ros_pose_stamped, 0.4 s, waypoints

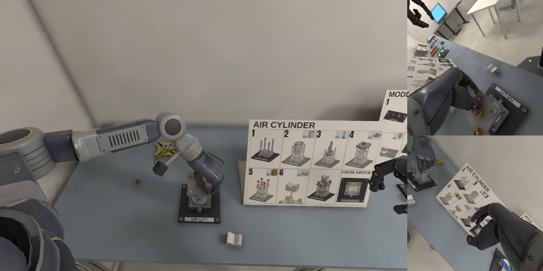R 402 -293 290, 0 0 -100, 87 50 0, 34, tips 15 22 125, 23 71 125, 6 71 125, -10 41 66, -21 39 60. L 413 86 128, 0 0 -100, 14 99 0, 3, tips 16 -34 124, 16 -59 126, 7 -44 64, -10 -43 57, -22 -42 52. Base. Head 15 45. Camera 112 20 667, 68 18 -71, 26 -97 0
right_pose: {position: {x: 0.4024, y: -0.2930, z: 0.2900}, orientation: {x: -0.500, y: -0.866, z: 0.001, w: 0.002}}
right_gripper: {position: 0.0342}
right_thumb: {thumb_x: 0.0150, thumb_y: 0.0220, thumb_z: 0.1246}
right_index: {index_x: 0.0234, index_y: 0.0711, index_z: 0.1254}
right_middle: {middle_x: 0.0060, middle_y: 0.0713, middle_z: 0.1249}
right_ring: {ring_x: -0.0098, ring_y: 0.0406, ring_z: 0.0662}
right_little: {little_x: -0.0215, little_y: 0.0389, little_z: 0.0598}
left_pose: {position: {x: 0.4134, y: 0.0863, z: 0.1279}, orientation: {x: 0.072, y: 0.997, z: -0.001, w: 0.001}}
left_gripper: {position: 0.0026}
left_thumb: {thumb_x: 0.0161, thumb_y: -0.0340, thumb_z: 0.1243}
left_index: {index_x: 0.0157, index_y: -0.0588, index_z: 0.1255}
left_middle: {middle_x: 0.0066, middle_y: -0.0443, middle_z: 0.0639}
left_ring: {ring_x: -0.0100, ring_y: -0.0428, ring_z: 0.0569}
left_little: {little_x: -0.0221, little_y: -0.0415, little_z: 0.0520}
base: {forward: 0.0000, left: 0.0000, turn_left: 0.000}
head: {pan: 0.263, tilt: 0.787}

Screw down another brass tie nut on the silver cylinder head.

right_pose: {position: {x: 0.4022, y: -0.2927, z: 0.2902}, orientation: {x: -0.500, y: -0.866, z: 0.001, w: 0.002}}
right_gripper: {position: 0.0341}
right_thumb: {thumb_x: 0.0152, thumb_y: 0.0220, thumb_z: 0.1246}
right_index: {index_x: 0.0243, index_y: 0.0711, index_z: 0.1253}
right_ring: {ring_x: -0.0098, ring_y: 0.0407, ring_z: 0.0655}
right_little: {little_x: -0.0213, little_y: 0.0389, little_z: 0.0598}
left_pose: {position: {x: 0.4134, y: 0.0877, z: 0.1268}, orientation: {x: -0.164, y: 0.986, z: 0.001, w: 0.003}}
left_gripper: {position: 0.0096}
left_thumb: {thumb_x: 0.0160, thumb_y: -0.0288, thumb_z: 0.1245}
left_index: {index_x: 0.0149, index_y: -0.0647, index_z: 0.1256}
left_middle: {middle_x: 0.0065, middle_y: -0.0445, middle_z: 0.0631}
left_ring: {ring_x: -0.0100, ring_y: -0.0428, ring_z: 0.0558}
left_little: {little_x: -0.0214, little_y: -0.0415, little_z: 0.0512}
base: {forward: 0.0000, left: 0.0002, turn_left: 0.000}
head: {pan: 0.263, tilt: 0.784}
